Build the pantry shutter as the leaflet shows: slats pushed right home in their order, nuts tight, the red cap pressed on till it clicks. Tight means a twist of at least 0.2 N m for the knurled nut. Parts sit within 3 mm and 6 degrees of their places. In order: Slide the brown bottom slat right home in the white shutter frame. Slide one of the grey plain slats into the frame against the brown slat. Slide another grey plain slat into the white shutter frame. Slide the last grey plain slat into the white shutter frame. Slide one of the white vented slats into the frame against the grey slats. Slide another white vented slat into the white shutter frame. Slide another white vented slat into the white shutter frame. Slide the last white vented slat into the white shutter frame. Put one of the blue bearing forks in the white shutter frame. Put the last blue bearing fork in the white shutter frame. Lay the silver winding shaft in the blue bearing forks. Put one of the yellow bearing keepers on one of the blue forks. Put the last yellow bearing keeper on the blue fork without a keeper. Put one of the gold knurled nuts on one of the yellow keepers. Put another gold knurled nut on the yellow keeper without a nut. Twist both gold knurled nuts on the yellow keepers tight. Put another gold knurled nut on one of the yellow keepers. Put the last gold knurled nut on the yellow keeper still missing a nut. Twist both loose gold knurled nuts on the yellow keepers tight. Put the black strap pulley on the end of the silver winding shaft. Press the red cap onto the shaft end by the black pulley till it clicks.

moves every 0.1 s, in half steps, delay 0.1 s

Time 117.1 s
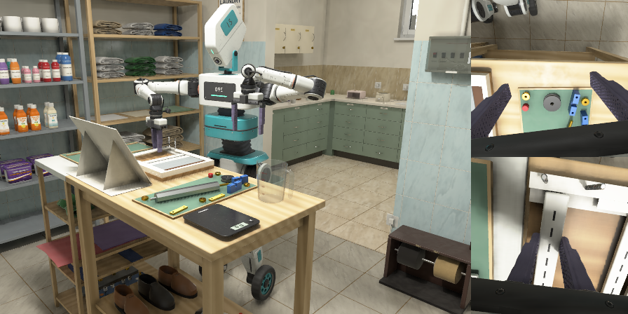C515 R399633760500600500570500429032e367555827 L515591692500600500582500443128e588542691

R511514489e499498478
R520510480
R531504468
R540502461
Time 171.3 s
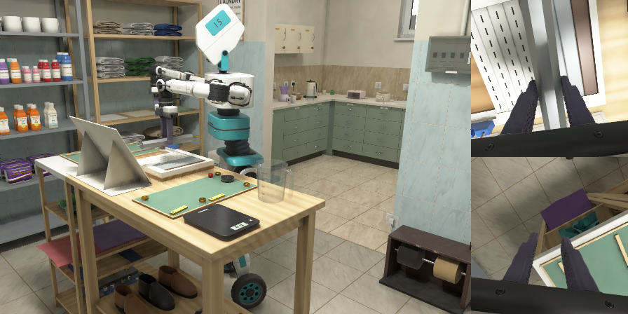C515 R382600853500600501513501401038e424550913 L421607708500600500565500424036e482543664

L460492603502496502500e415486550
L460494603502496500500e418488556
L460496603502496500500e421488564
L460496605500496502500e426488569
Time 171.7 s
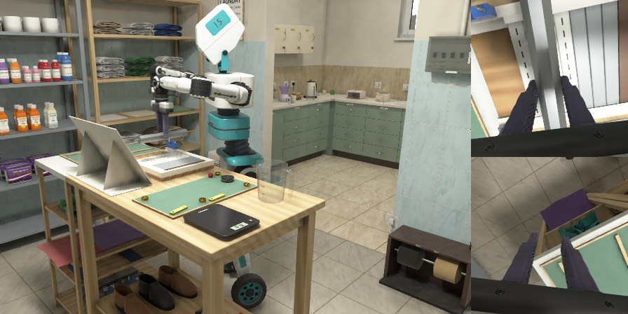C515 R383600853500600501513501401038e424550913 L412606731500600500567500426036e462540675

L463496599500496502500e434488572
L466496589
L474498570502498502500
L482498550
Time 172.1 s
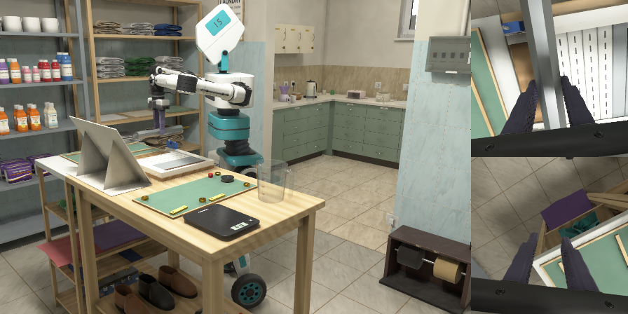C515 R383601853500600501513501401038e424550913 L404606753500600500569500428036e447538691

L491498525500498502500
hold
hold
hold
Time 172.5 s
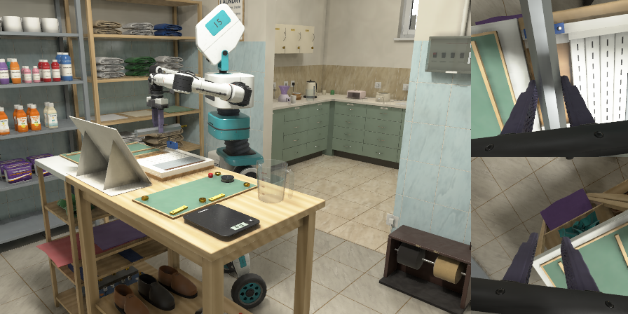C515 R382600853500600501513501401038e424550913 L401606760499600500571500429036e443538697

hold
hold
L489502491
L477506478
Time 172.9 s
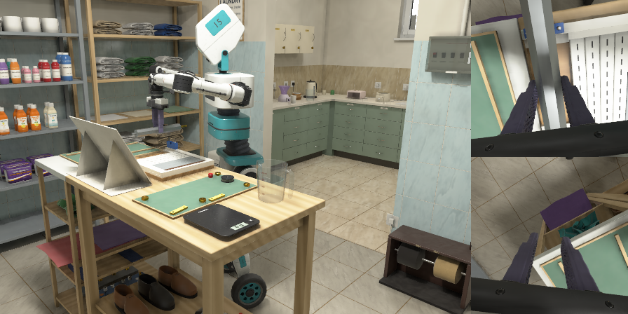C515 R382600853500600500513501401038e424550913 L401606759499600500570501429036e443538697

L466512464
L459522457
L461538462500500500500
L473550473
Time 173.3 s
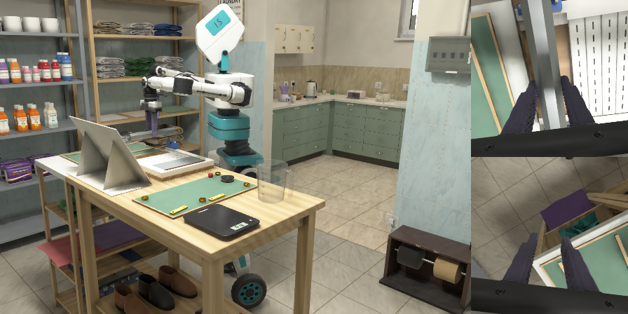C515 R383600853500600501513501401038e424550913 L393610751500600500570500429036e444540695

L486550487
L496544496e498514500
L500536500500502500500
L500530500
